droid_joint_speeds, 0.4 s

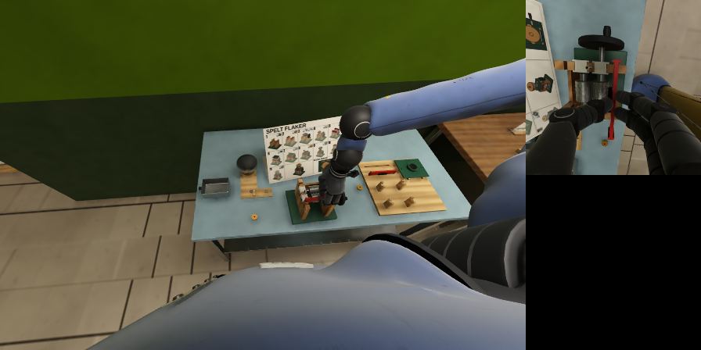R joints 96 63 -125 141 -69 -21 -12, 422 -331 198, 1 0 -100, -100 7 -1, 1, tips 0 -12 176, 15 12 178, -15 12 178. Torso joints 932. Base. Camera 124 -23 901, 53 -11 -84, -20 -98 0

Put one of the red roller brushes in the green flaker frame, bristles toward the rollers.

[0.04, -0.03, -0.10, -0.02, 0.07, -0.04, -0.01, 1.00, 0.000, 0.000, 0.000, 0.000, 0.000, 0.000, 0.000, 0.000, 0.000, -0.025, 0.000, 0.000, 0.000]
